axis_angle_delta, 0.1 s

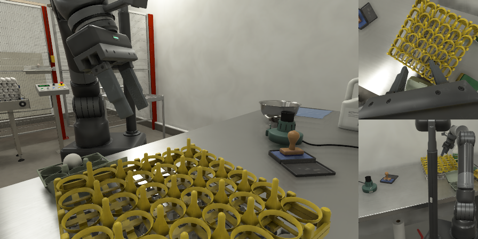R 615 349 216, 6 40 -92, 99 -17 -1, 57. Camera 951 438 276, -97 -3 -24, -3 100 -1

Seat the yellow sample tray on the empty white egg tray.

done
